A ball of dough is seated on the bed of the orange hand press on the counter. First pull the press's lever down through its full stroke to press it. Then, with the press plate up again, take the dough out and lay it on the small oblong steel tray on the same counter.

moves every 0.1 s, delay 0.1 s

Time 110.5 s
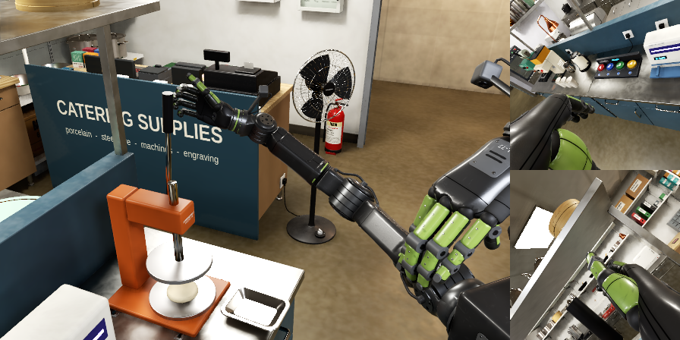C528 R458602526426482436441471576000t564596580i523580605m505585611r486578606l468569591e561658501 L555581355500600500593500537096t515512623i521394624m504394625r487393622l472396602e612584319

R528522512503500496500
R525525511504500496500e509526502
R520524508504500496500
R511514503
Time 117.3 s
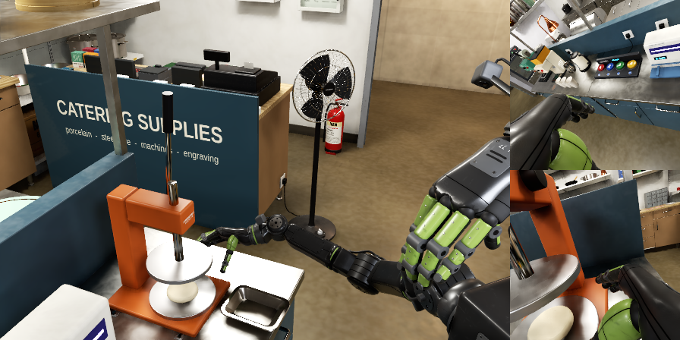C528 R465720524437556446426477563096t515488623i521606624m504606625r487607621l472604602e573706490 L555581355500600500593500537096t515512623i521394624m504394625r487393622l472396602e612584319

R489507485
R489506483
R489506483
R487505483
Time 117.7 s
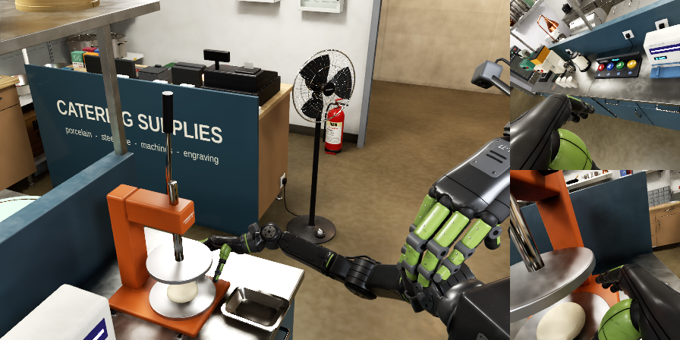C528 R460723518437556446426477563096t515488623i521606624m504606625r487607621l472604602e571708487 L555581355500600500593500537096t515512623i521394624m504394625r487393622l472396602e612584319

R487505483
R488505483
R488504484
R489503485
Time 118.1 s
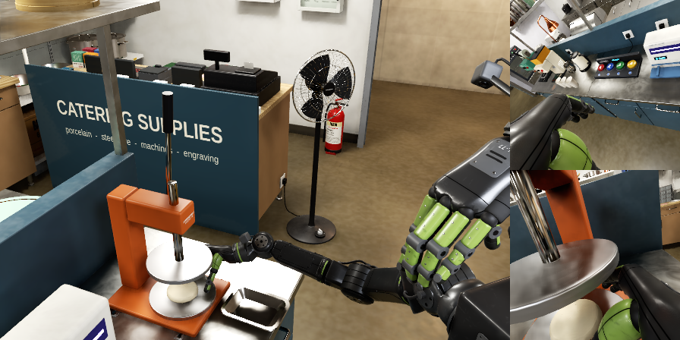C528 R454726511437556446426477563096t515488623i521606624m504606625r487607621l472604602e568709485 L555581355500600500593500537096t515512623i521394624m504394625r487393622l472396602e612584319

R491503486
R492503487
R492502488
R494501491
